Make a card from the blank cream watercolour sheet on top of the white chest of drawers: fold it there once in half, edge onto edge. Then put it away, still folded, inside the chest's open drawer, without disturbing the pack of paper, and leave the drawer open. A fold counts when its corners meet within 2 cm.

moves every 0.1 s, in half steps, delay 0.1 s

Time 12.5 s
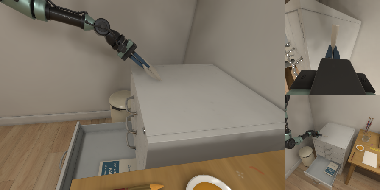C535 R511565396573568511567426511003e397496368

R500500500499500513526
R502490500498500507500
R504490501498500507516
R507490502499500506500
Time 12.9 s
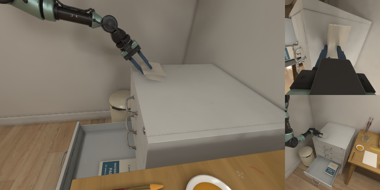C535 R511567396564576510575435512030e402497368

R502490501500500508516
R491492498498500511500
R481492497498500511516
R470492495498500511500
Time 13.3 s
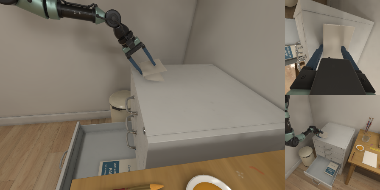C535 R511565396559580509579441512060e403497369

R468494494497504513500
R475492498498528519500
R485490498499556523500
R493488498502576526500
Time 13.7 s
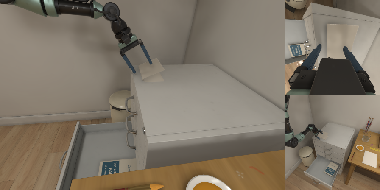C535 R505563395550587504586450506075e402497369

R491488498507586529503
R493490498513592530500
R496494499519596528500
R500498500523594525500
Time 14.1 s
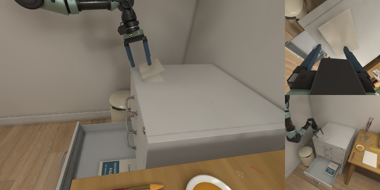C535 R503561394526595485580470448078e416499377

R502500501526590520500
R504502501526580514500
R504504501523566509500
R504502501513538503500
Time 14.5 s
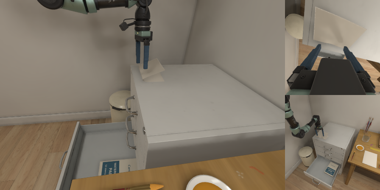C535 R504561395502600494532494405078e429499381

hold
R500500500
hold
R500504498500500500500
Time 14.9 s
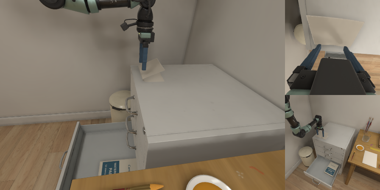C535 R504561395500600500515500401078e430498381

R496520493
R491538488
R494542491
R500536498
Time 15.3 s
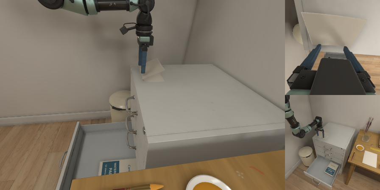C535 R503565393500600500515500401078e429499381

R500526500
R498520500
R498516500
R500508500
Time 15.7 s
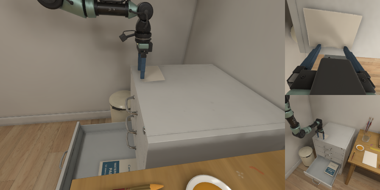C535 R503571393500600500515500401078e429499381

R500494500
R499482502
R496484517
R495492530
